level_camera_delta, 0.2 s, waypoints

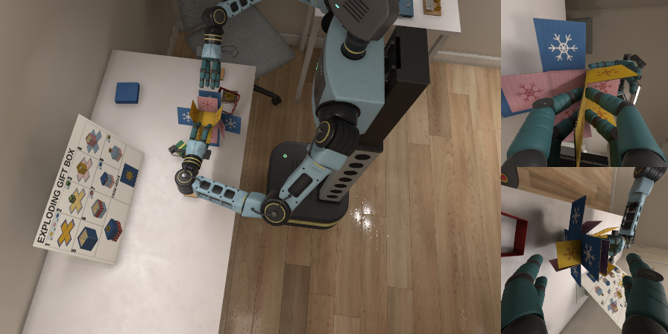R -115 1113 749, -8 59 -81, -6 -81 -58, 112, tips 18 -66 131, 19 67 131, -19 66 131, -19 -66 131. L -134 1165 609, 20 15 97, 2 -99 15, 0, tips 19 7 129, 19 -5 129, -19 -5 131, -19 6 130. Base. Camera 2118, 2 93 37, 100 -2 0

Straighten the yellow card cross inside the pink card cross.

R500500500i500500500m500500500r500499500 L500500500t500492496i500514492m500521488r500481489 B500500500
